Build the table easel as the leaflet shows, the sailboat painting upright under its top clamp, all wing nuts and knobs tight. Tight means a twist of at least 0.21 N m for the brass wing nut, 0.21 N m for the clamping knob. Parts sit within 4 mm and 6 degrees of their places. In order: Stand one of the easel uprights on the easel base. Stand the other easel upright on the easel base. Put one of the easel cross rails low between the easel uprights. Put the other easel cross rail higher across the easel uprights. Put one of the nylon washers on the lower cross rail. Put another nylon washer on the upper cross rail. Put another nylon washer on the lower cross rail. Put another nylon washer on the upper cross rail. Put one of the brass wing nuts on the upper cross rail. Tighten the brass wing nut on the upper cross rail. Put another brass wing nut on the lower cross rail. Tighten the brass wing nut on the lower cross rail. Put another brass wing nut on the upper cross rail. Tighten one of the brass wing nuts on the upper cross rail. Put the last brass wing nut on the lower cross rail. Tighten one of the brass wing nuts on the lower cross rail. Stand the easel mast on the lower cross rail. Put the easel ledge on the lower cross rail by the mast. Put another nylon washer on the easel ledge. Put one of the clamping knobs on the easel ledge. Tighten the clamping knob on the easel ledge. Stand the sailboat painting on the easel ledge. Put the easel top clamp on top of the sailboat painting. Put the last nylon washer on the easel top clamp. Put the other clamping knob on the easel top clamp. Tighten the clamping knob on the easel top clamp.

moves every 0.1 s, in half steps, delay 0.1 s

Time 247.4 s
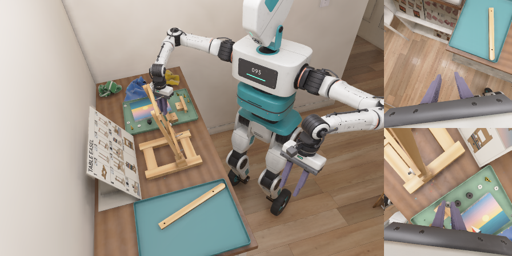C543 R440734535493600498414495551016e462661609 L564708386481596482431500573042e648656419

R545496478494536504500
R547498479496536504500e496488491
R548496477496536504500
R546494476494536504500
R547494474494534504500
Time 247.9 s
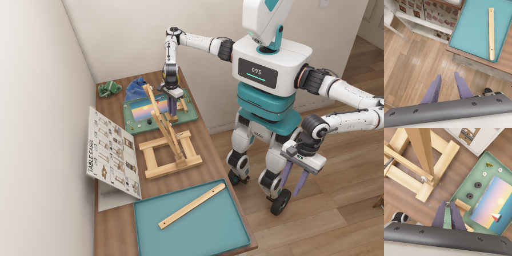C543 R453733529488599497437495577016e461658607 L564708386481596482431500573042e648655419

R548492471492532507500
R545490460491526513500e486472453
R539490450490520520500
R533490438489514526500
R533490431487512529500
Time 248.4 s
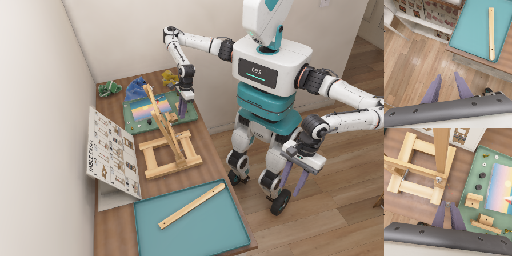C543 R465731520476597494460496592016e457652595 L564708386481596482431500573042e648655419

R534490428486510531500e495464372
R535488426486508533500
R531490426486508533500
R525492428486506531500e533484360
R515494431486504533500e547482371
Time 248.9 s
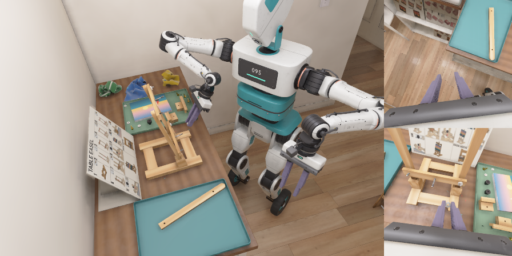C543 R475728500447584486470497595016e458644558 L564708386481596482431500572042e648656419

R506494436487502534500
R501494440489500535500
R500494442489500535500
R500498442489500535500
R501498440491500536500
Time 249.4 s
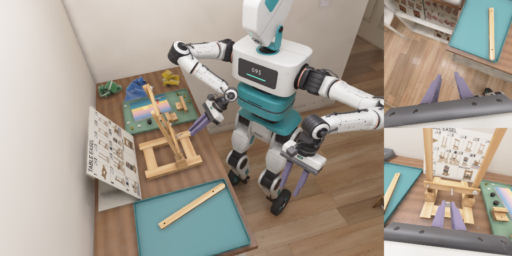C543 R477727483423561479473499596016e472645528 L564708386481596482431500573042e648656419

R502498438491498536500e567528426
R502496438490498533500
R501496445492498529500
R497498453494498526500e536538464
R489500468495498518500
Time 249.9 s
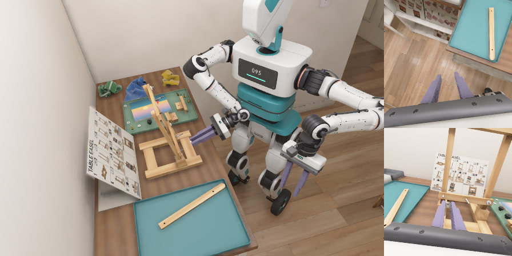C543 R477726466409531475473499596016e489653510 L564708386481596482431500573042e648656419

R483504480495500509500
R479506489
R475506492
R474506494
R476506495
